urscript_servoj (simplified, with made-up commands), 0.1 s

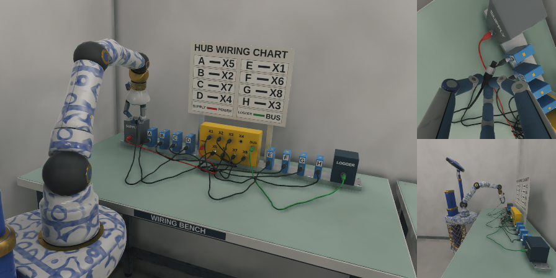R joints -36 35 -19 70 20 65 64, 588 280 159, 16 20 -97, 66 -75 -5, 7, tips 0 -15 147, 7 9 145, -6 7 143. Torso joints 472. Base. Camera -421 -707 545, 81 51 -31, 55 -83 6
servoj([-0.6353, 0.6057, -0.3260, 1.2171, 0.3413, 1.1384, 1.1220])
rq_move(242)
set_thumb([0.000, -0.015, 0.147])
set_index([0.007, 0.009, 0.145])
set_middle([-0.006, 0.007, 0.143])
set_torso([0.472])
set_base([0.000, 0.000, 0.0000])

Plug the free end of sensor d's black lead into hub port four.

servoj([-0.5741, 0.5579, -0.3619, 1.2819, 0.3336, 1.1167, 1.1132])
rq_move(255)
set_thumb([0.000, 0.001, 0.139])
set_index([-0.005, -0.003, 0.136])
set_middle([0.004, -0.002, 0.136])
set_base([0.000, 0.000, 0.0001])
